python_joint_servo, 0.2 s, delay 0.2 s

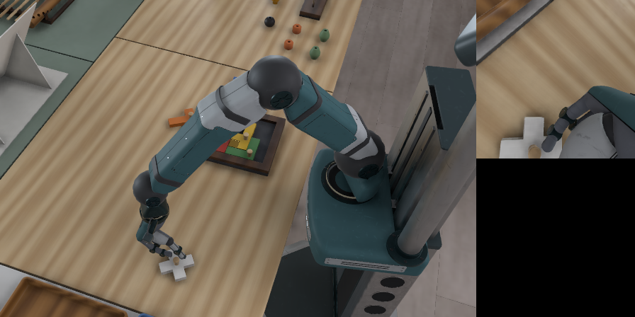R joints -19 36 107 38 34, 478 180 40, -58 16 -80, 77 -21 -60, 22, tips 21 4 125, 20 42 116, 5 40 64. Torso joints 575. Base. Camera 297 764 1151, 3 -63 -78, -99 -10 4
arm.servo_j([-0.337, 0.620, 1.864, 0.660, 0.601])
arm.gripper.move(0.022)
arm.move_thumb(0.021, 0.004, 0.125)
arm.move_index(0.020, 0.042, 0.116)
arm.move_middle(0.005, 0.040, 0.064)
torso.move(0.575)
base.move(0.000, 0.000, 0.000)

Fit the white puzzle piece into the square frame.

arm.servo_j([-0.336, 0.662, 1.860, 0.622, 0.600])
